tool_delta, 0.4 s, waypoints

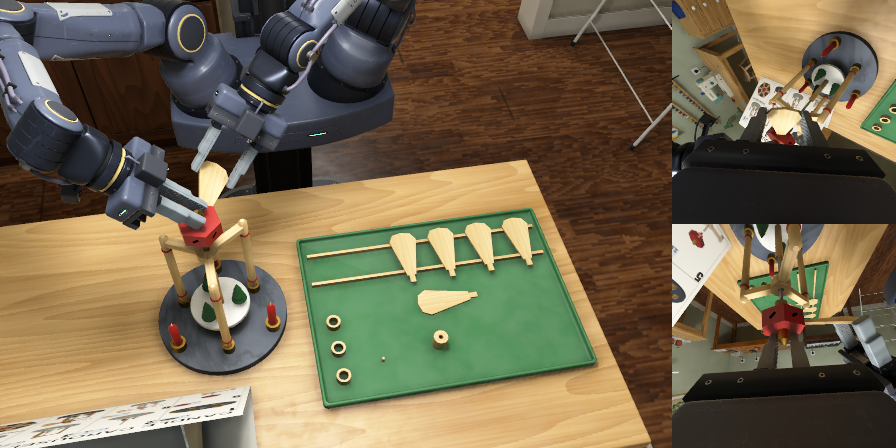R -191 782 598, 71 71 2, -3 1 100, 17. L -178 811 700, -52 67 -52, 82 57 -9, 49. Base. Camera 1082, 0 80 60, 100 -1 0

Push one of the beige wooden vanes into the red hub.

R500500501500500500483 L500500501500500500514
